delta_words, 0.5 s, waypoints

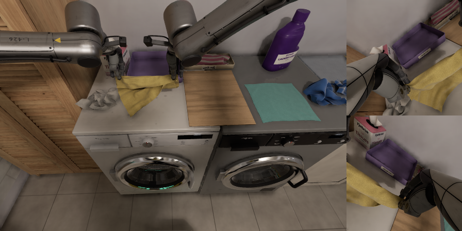R 3 376 524, 0 99 -10, -1 10 99, 0, tips 18 45 133, 25 60 135, 6 58 134, -11 55 131. L -203 377 523, -1 100 -10, 1 -10 -100, 0, tips 18 -45 132, 24 -61 134, 6 -61 134, -11 -58 132. Base. Head 0 49. Camera 548, 0 76 66, 100 0 0

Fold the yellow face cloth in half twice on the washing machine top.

R right 1 down 16 away 10 tipaway 2 ccw 3t501515494i498489496m500496498r500500500 L right 1 down 11 away 11 tipaway 0t501488495i499508497m500502499r500499500 B500500500
